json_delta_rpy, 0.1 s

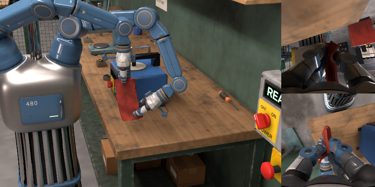R 259 346 1116, 0 0 -100, -96 26 0, 0, tips 0 -13 118, 14 8 120, -18 6 119. L 284 398 961, -17 -80 -57, 95 -29 13, 1, tips 0 13 118, 16 -11 121, -15 -10 121. Camera 1710 8 1682, -88 25 -40, 27 96 0

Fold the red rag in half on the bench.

{"right": {"position": {"x": -1.1, "y": 1.6, "z": -3.6}, "rotation": {"roll": 0.0, "pitch": 0.0, "yaw": -0.8}}, "left": {"position": {"x": 1.7, "y": -0.8, "z": -2.8}, "rotation": {"roll": -0.1, "pitch": -2.0, "yaw": -1.6}, "grip": 0.00}}
